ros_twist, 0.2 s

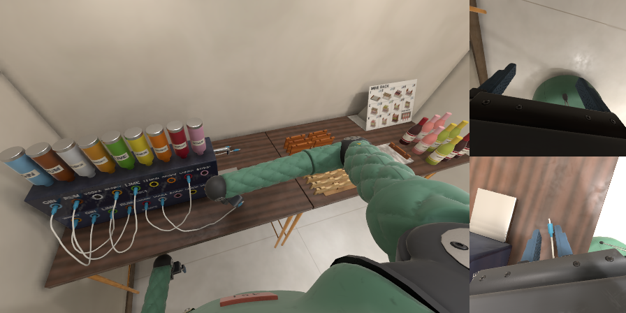R 544 -155 893, 24 -44 -87, -88 -47 0, 25. L 439 242 429, 0 0 -100, 0 -100 0, 110. Base. Camera 136 -24 1610, 66 -19 -72, -28 -96 0

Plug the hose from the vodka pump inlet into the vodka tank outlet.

right_twist: {linear: {x: 0.003, y: -0.017, z: -0.132}, angular: {x: 0.00, y: 0.02, z: -0.21}}
right_gripper: {position: 0.025}
left_twist: {linear: {x: 0.000, y: 0.000, z: 0.000}, angular: {x: 0.00, y: 0.00, z: 0.00}}
left_gripper: {position: 0.110}
cmd_vel: {linear: {x: 0.000, y: 0.000}, angular: {z: 0.00}}
